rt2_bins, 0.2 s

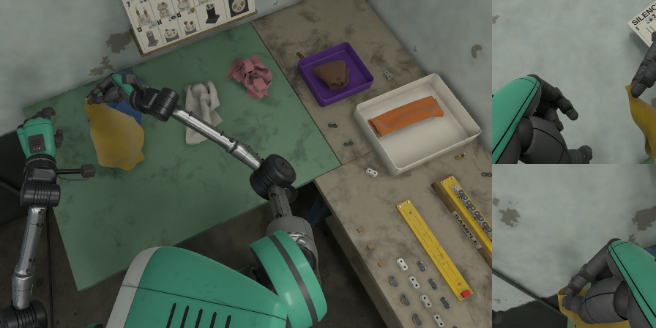R 652 25 1196, 20 92 -33, 97 -24 -9, 0, tips 14 42 125, 18 51 125, 6 45 63, -10 43 56, -22 42 51. L 613 126 1210, 69 -14 -71, -70 15 -70, 21, tips 15 -22 124, 15 -72 125, 6 -44 74, -10 -41 65, -21 -40 60. Base. Camera -14 -92 2042, 35 -17 -92, -45 -89 0

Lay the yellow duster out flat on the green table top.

0 128 128 128 128 128 128 255 128 128 128 128 128 128 128 128 128 128 128 128 128 128 128 128 128 129 128 128 128 199 128 128 128 128 128 128 128 128 128 128 128 128 128 128 128 128 128 128
